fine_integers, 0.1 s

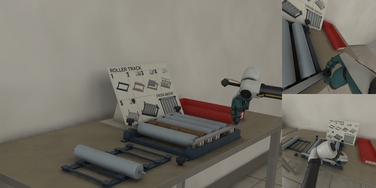R 412 -605 92, 0 0 -100, 43 -91 0, 22, tips 16 27 124, 24 65 126, 7 65 125, -10 43 56, -22 42 51. Base. Camera 101 1214 532, 38 -90 -19, -92 -40 5
41154,-60465,9242,30616,6831,-11,2229,1623,2732,12409,2400,6466,12556,697,6458,12511,-994,4266,5577,-2196,4172,5071,0,0,0

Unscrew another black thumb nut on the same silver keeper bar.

41173,-60389,9243,29915,9765,7,724,1948,6642,10615,2003,4245,11653,555,4532,11603,-1004,4286,5554,-2161,4173,5067,1,16,1
